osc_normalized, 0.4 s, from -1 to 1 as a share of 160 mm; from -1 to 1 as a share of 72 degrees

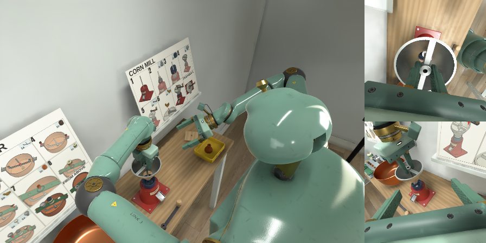R 455 -152 297, 54 70 -47, 79 -61 0, 109. L 502 19 235, 0 0 -100, -99 -11 -1, 22. Base. Camera 32 344 954, 49 -57 -66, -76 -65 0

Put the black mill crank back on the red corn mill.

[0.000, 0.000, 0.000, 0.000, 0.000, 0.000, -0.97, 0.003, 0.001, -0.091, 0.000, 0.000, 0.000, 1.00, 0.000, 0.000, 0.000]
